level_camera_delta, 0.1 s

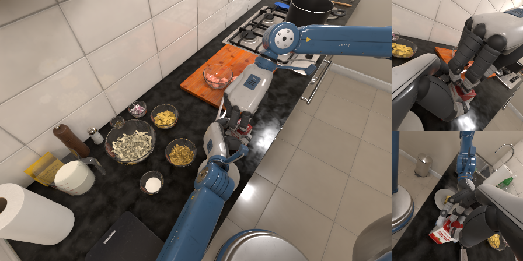R 163 551 412, 0 100 -1, -67 0 -74, 15, tips 20 45 176, 34 78 177, 8 85 178, -14 57 88, -30 57 79. L 160 601 415, 72 46 51, 58 0 -82, 47, tips 24 -30 177, 30 -99 179, 5 -98 179, -18 -98 172, -40 -93 155. Camera 693, 0 82 57, 100 0 0

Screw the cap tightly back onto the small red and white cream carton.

R499501500500500500486t506538484i496483493m499479490r499501496l500501497 L501500500500500500486t501455486i499528492m501514495r500504499
